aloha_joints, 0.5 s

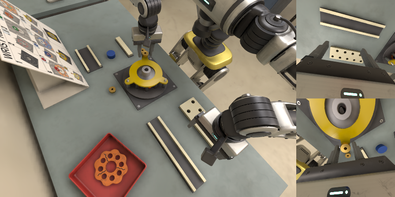R joints 97 21 -97 120 -87 83 -157, 310 -23 86, 0 0 -100, 97 -25 0, 40. L joints 86 91 -77 120 -86 98 -145, 324 400 132, 0 0 -100, 12 -99 0, 99. Torso joints 364. Base. Camera 547 384 566, -27 -37 -89, -89 45 8
[1.499, 1.587, -1.345, 2.086, -1.494, 1.707, -2.522, 0.90, 1.687, 0.361, -1.687, 2.091, -1.511, 1.452, -2.734, 0.36, 0.364, 0.000, 0.000, 0.000]

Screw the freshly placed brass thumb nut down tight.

[1.499, 1.587, -1.345, 2.086, -1.495, 1.706, -2.522, 0.90, 1.688, 0.360, -1.689, 2.091, -1.510, 1.450, -2.431, 0.00, 0.364, 0.000, 0.000, 0.000]
